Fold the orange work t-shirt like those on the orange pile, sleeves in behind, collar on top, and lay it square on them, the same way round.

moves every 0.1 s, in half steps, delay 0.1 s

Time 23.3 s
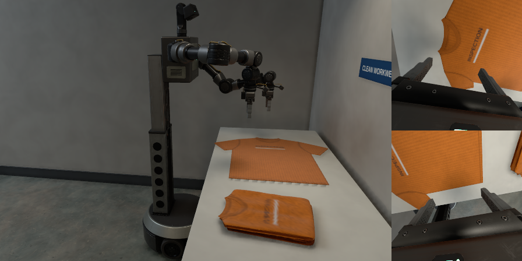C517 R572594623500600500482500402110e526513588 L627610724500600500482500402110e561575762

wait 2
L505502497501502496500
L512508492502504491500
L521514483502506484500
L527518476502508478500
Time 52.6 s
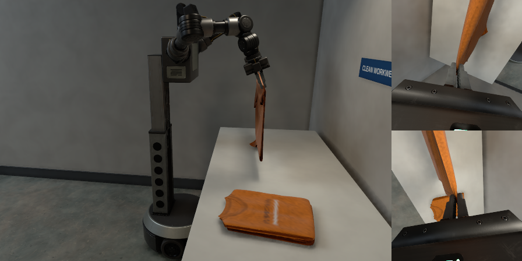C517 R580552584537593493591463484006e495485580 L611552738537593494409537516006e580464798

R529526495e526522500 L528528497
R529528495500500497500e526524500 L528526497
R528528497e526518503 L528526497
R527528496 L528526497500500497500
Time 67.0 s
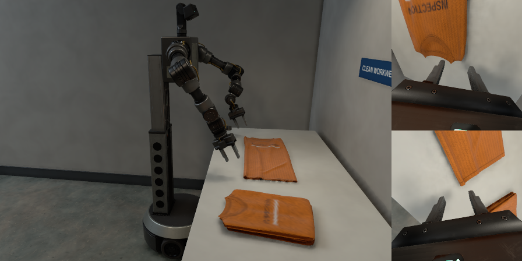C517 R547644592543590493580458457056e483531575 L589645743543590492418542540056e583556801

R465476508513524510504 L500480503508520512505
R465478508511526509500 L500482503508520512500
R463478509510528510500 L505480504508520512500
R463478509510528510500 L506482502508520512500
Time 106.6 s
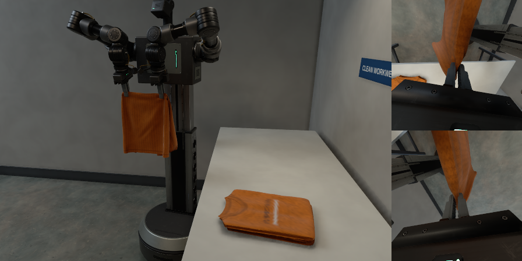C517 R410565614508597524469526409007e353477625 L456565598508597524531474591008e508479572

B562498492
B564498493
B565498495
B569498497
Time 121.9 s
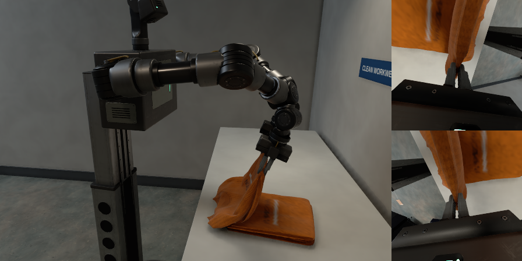C517 R553611478468594510589534471007e523516449 L568611525468594511411466529008e558517564

R469498506 L471500508 B514500499
R470500509 L470500509 B515500499
R469500511502498501500 L469500511 B515500499
R469500514 L467500512 B516500499
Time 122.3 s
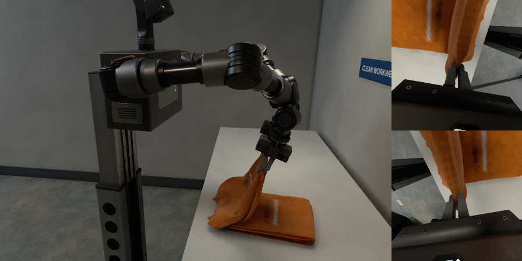C517 R553611478468594510589534471007e526515444 L568611524468594511411466529008e564516566

R467500512 L466500514 B516500499
R466500511 L464500513 B517500499
R466498511 L464498513499498502500 B517500499
R466498511 L464498510 B517500499
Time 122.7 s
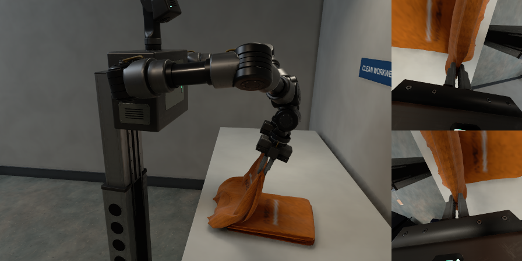C517 R553611478468594511589534471007e531515437 L568611524468594511411466529008e572516569

R464500513 L464500513 B517500499
R462500513 L462500513 B518500499
R464500513 L464500513 B517500499
R464498513 L463498511 B518500499
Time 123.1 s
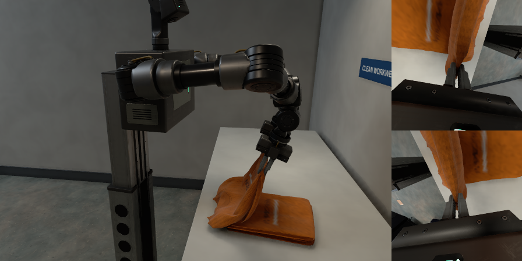C517 R553611478468594511589534471007e537516431 L568611524467594510411466529008e581517572

R464500513e496496492 L464498513 B518500499
R464500513500498500500 L464498513 B517500499
R466500511 L464500513 B517500499
R464498513 L464500513e501500511 B517500499
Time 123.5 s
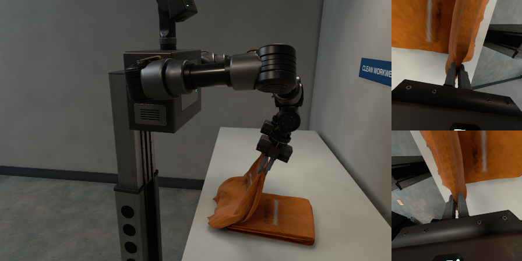C517 R553611478468594511590534471007e543515427 L568611524467594510411466529008e589518573

R466498511 L466500511e501496508 B517500499
R466500511 L466500511 B516500499
R467500510 L469498511 B516500499
R466500511 L467500512500498500500 B516500499
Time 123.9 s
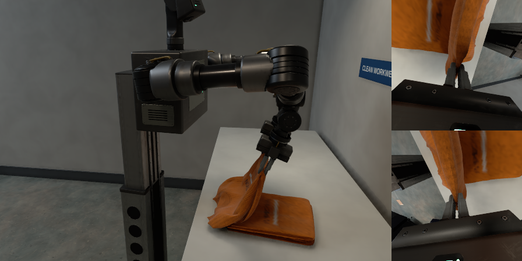C517 R553611478468594511590534471007e548516423 L568611524467594511411466529008e596517572

R469498511 L469500511 B515500499
R471498510 L469500511 B514500499
R473500509 L470498509 B513500499
R473500509 L473498509 B513500499
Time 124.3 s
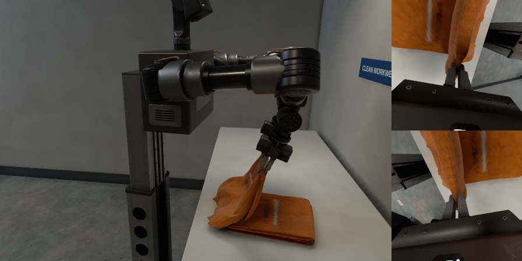C517 R553611478468594511589534471007e554517420 L568611524467594510411466529008e603519571

R474498510 L474500510 B513500499
R477498510500498500500 L477500510 B512500500
R478500508 L478500508 B511500500
R479500507 L478498508 B510500499
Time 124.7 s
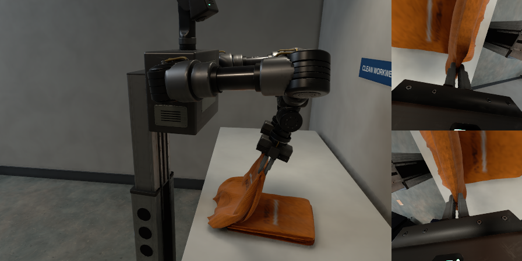C517 R553611478468594511590534471007e560518418 L569611524467594510411466529008e610520570

R481500505 L479498507 B509500499
R481500505 L481498505 B508500500
R483500505 L483500505 B507500500
R488498506 L486500504 B506500499
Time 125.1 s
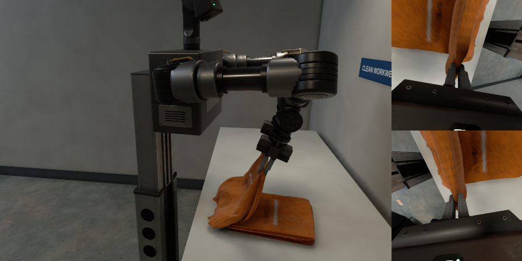C517 R553611478468594511590534471007e563519417 L568611524467594510411466529008e612520569

R489498504 L489500504 B506500499
R489500504 L489500504 B505500500
R493500502 L492500504 B503500500
R496500502 B502500500
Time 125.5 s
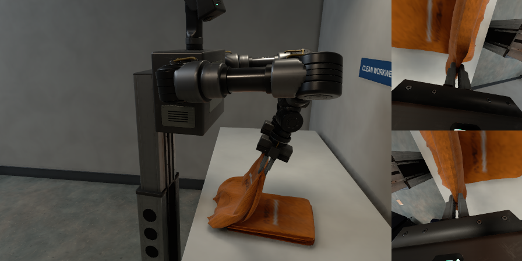C517 R553611478468594511590534471007e565519416 L568611524467594510411466529008e615521568

R496498502 L496498502
hold
hold
hold
hold
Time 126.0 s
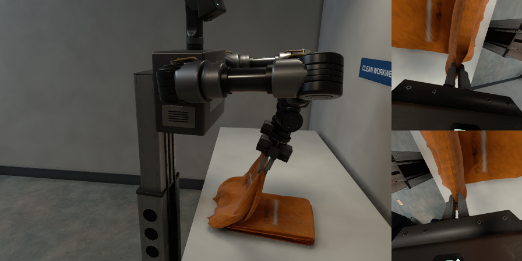C517 R553611478468594511590534471007e566519416 L568611524467594510411466529008e615521568

R501502498 L503502500
R504504498 L504504498
R510508497 L508508499
R514512496500500503500 L512512497
R518516494 L519516495
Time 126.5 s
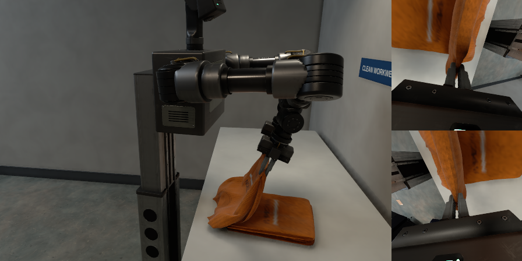C517 R554612478468594511589534471007e566520416 L569612524467594511411466530008e615521568

R521520493 L522520492502498501500
R523522493 L525522491
R526524493 L526524493
R527526491502500501500 L526526493500500500500
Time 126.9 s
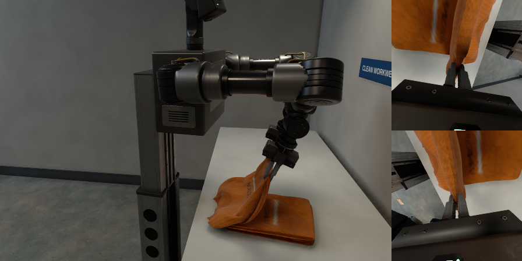C517 R559617476466594511589535471007e566523416 L574617522466594511411465529008e615525567

R527526491 L526526493500500503500
R526526493500500503500 L526526493
R526526493 L527526491
R526526493 L526526493
